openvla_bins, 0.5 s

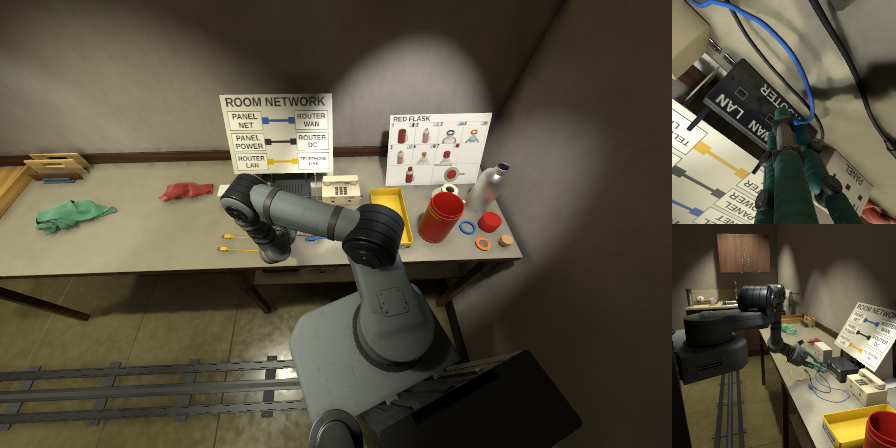R -189 -43 1035, -2 -41 91, 1 91 41, 18. Base. Camera 897, 0 -55 -84

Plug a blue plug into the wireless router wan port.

127 124 129 128 128 128 0 128 128 128
